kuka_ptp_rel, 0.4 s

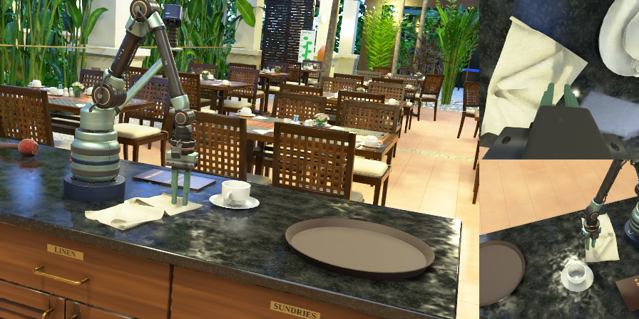R joints -2 18 140 21 -99, 277 7 28, 0 0 -100, 98 17 0, 20. Camera 968 -1354 492, -35 91 -21, 92 37 8

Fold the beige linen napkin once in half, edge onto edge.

PTP_REL {A1 0.09, A2 3.32, A3 -0.43, A4 -2.84, A5 -0.46}
